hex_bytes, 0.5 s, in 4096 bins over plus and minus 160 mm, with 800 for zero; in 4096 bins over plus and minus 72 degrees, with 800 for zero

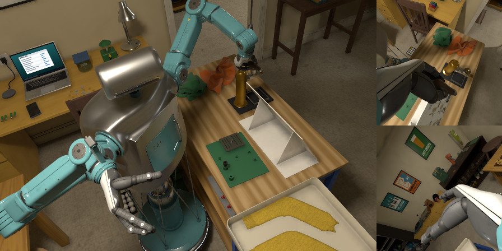R -145 581 318, 99 0 -16, -15 29 -94, 96, tips 15 -12 123, 21 106 124, 4 106 125. L 200 839 1123, 65 69 32, 76 -61 -22, 19, tips 15 -31 124, 23 -64 125, 6 -64 124. Base. Camera 1223, -8 73 68, 99 11 0

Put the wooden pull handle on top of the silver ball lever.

800800800800800800000800800800800800800800800800D53861A649896E78F1F6B800800800800800800800800800800800800
